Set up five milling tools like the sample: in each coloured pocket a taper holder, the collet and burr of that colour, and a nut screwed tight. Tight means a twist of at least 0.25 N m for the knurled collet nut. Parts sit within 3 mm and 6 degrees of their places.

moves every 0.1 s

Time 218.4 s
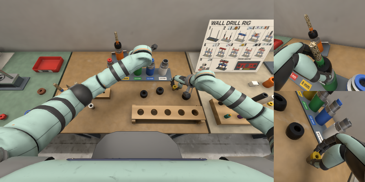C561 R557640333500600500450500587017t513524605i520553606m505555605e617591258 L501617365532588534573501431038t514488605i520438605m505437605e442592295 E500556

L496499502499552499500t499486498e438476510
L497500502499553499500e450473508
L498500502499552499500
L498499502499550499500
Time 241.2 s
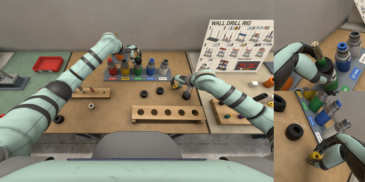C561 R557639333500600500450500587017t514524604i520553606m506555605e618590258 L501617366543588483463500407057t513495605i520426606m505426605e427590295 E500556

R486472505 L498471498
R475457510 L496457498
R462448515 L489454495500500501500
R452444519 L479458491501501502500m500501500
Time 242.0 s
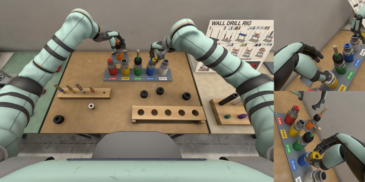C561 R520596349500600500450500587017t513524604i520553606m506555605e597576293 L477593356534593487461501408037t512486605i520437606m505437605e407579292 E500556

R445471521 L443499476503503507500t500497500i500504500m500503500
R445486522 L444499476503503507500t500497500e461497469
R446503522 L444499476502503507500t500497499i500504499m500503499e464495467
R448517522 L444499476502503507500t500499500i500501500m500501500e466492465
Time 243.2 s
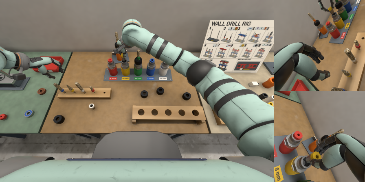C561 R481608365500600500450500587017t513524604i520553605m506555605e556574305 L404605327505600499451501413031t512483605i520439605m505440605e371575241 E500556

L465531485502501506500
L478521490
L489511494500500502500
hold
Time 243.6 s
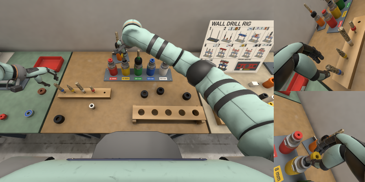C561 R482608365500600500450500587017t513524604i520553605m506555605e556574305 L395613324501600500450500413031t512483605i520439605m505440605e373579233 E500556

L500499498500500501500
hold
hold
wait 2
R503498498 L503498499
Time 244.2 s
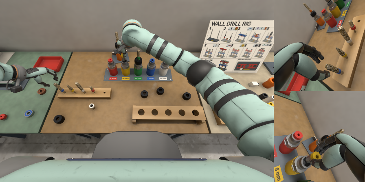C561 R482608365500600500450500587017t513524604i520553605m506555605e556574305 L395614324500600500450500413031t512483605i520439605m505440605e373579233 E500556

hold
Rt502516495m499491496
hold
R501499499
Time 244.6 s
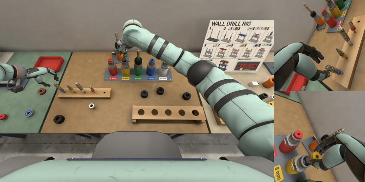C561 R482608365500600500450500587017t513524604i519553605m505554605e556574305 L395613324500600500450500413031t512483605i520439605m505440605e373579233 E500556

L501501499
R501499497502500499500 L501510499
R501501496504500498500 L501518499
R501507497 L501520499
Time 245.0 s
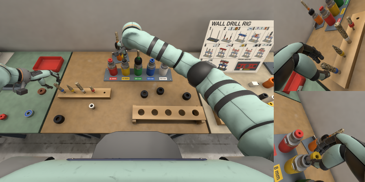C561 R482610364502600504450498587017t514524604i519553605m505554605e557575305 L395620324500600500450500413031t512483605i520439605m505440605e374582233 E500556

R501511498 L501518499
R501511499 L501516499
R501509499 L501514499t500497500i500502500m500502500
R501508499 L501511499t501494499
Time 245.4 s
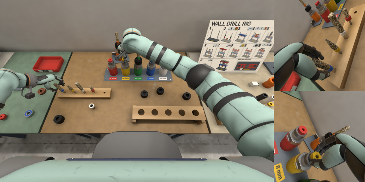C561 R482615365502600504450498587017t514524604i519553605m505554605e556577304 L395627324500600500450500413029t513481605i520440605m505440605e376587232 E500556

R501506499 L501508499t500498500
L501504499
hold
hold
Lt500496500i500503500m500503500
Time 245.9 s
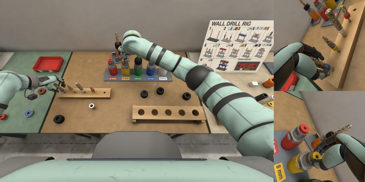C561 R482617365502600504450498587017t514524604i519553605m505554605e556578303 L395629324500600500450500413026t513480605i520441605m505442605e377588232 E500556

Rt500516495i499494498m500492497 Lt500494500i500504500m500505500
Li500505500
Lt500494500i500505500m500505500
Lt500495500i500505500m500505500
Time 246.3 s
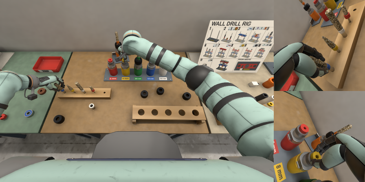C561 R482617365502600504450498587017t513524604i519553605m505554605e556578303 L395629324500600500450500413014t513473605i520447605m505447605e377588232 E500556

Lt500495500i500505500m500505500
Lt500498500i500505500m500505500
Lt500497499i500501500m500501500
Lt501490497i499503499m500502499
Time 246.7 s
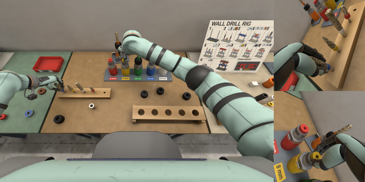C561 R482616365502600504450498587017t513524604i519553605m505554605e556578303 L395629324500600500450500413011t513473605i521449606m505450606e377588232 E500556

Lt502483494i498505497m500504497
Lt502482493i498508497m500507496
hold
Lt501484494i499510497m499508497
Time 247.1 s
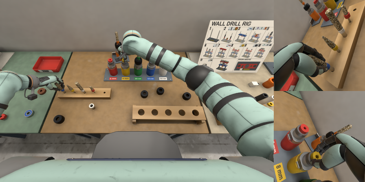C561 R482617365502600504450498587017t513524604i519553605m505554605e556578303 L395629324500600500450500413008t513470604i520448606m506450605e377588232 E500556

hold
hold
R501499498500499500500t500511497i500496499m500494498 L501490499
R501498498500498500500t500503500i500499500m500498500 L501480499e496494502
